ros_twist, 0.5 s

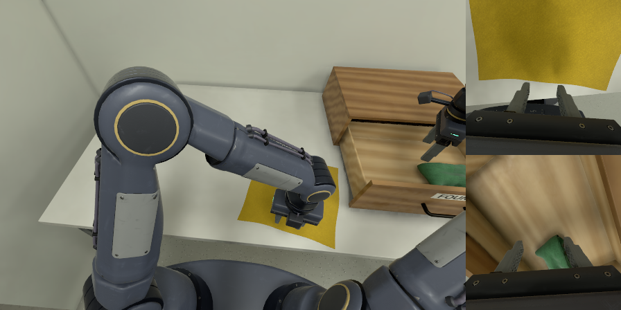R 511 -517 142, -1 -5 -100, 90 -43 1, 68. L 281 -119 57, 1 0 -100, -19 -98 0, 45. Base. Camera 47 6 636, 61 7 -79, 10 -99 0

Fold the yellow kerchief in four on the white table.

right_twist: {linear: {x: -0.001, y: 0.266, z: 0.009}, angular: {x: 0.02, y: -0.04, z: -0.81}}
right_gripper: {position: 0.040}
left_twist: {linear: {x: 0.000, y: 0.000, z: 0.000}, angular: {x: 0.00, y: 0.00, z: 0.00}}
left_gripper: {position: 0.045}
cmd_vel: {linear: {x: 0.000, y: 0.000}, angular: {z: 0.000}}
